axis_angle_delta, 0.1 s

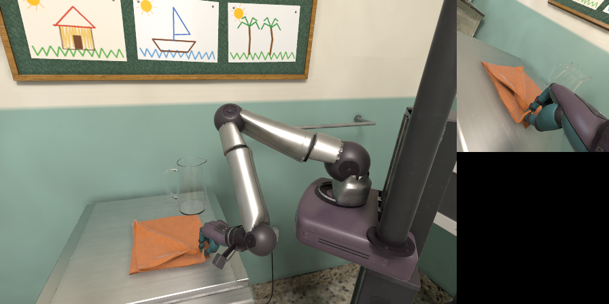R 389 228 32, 41 -9 -91, 89 -19 42, 0, tips 17 38 125, 20 51 126, 6 45 63, -10 43 56, -22 42 51. Camera 35 695 576, 47 -81 -36, -86 -51 1

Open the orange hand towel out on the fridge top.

position: -0.2 -0.1 -1.0; rotation: -0.02 0.02 -1.00 3.5; thumb: 0.0 1.8 -0.7; index: -0.1 -1.5 -0.6; middle: 0.0 0.0 0.1; ring: 0.0 0.0 0.0; little: 0.1 -0.1 0.1
